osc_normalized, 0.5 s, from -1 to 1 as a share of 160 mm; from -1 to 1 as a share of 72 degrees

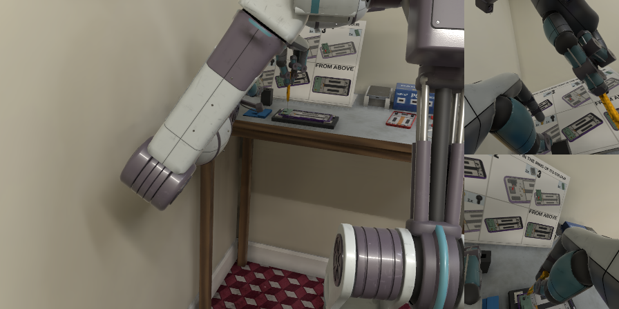R 633 249 935, 11 -1 -99, 70 -71 8, 0, tips 22 49 153, 25 66 154, 9 56 79. L 707 349 904, 88 -31 -36, -41 -10 -91, 12, tips 22 -35 154, 23 -82 155, 9 -54 92. Base. Camera -817 214 1254, 92 13 -37, 15 -99 3

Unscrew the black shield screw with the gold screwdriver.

[0.007, -0.002, 0.000, -0.006, -0.002, 0.235, 1.00, 0.000, 0.000, 0.000, 0.000, 0.000, 0.000, 0.000, 0.000, 0.000, 0.000, 0.000, 0.000, 0.000, 0.000, 0.000, 0.78, 0.000, 0.000, 0.000, 0.000, 0.000, 0.000, 0.000, 0.000, 0.000, 0.000, 0.000, 0.000]
